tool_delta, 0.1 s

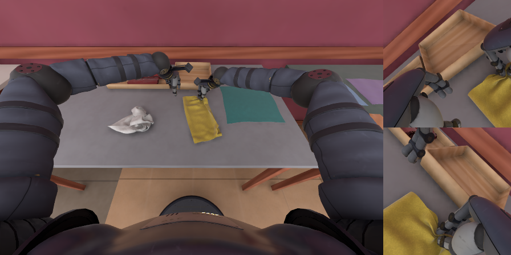R 55 503 581, -11 99 -2, -36 -2 93, 0, tips 15 35 125, 24 47 125, 7 51 126, -10 40 59, -21 40 54. L -81 433 555, 4 100 -1, -9 0 -100, 45, tips 15 -17 124, 24 -77 126, 7 -77 125, -10 -40 66, -22 -39 60. Base. Head 0 54. Camera 522, 0 81 58, 100 0 0

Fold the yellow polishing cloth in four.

R500500494498513491500t501515495i498495498m499494497r500501499l500501498 L510495512500498496499t500500500i500500500m500500500r500500500l501500499 B500500500
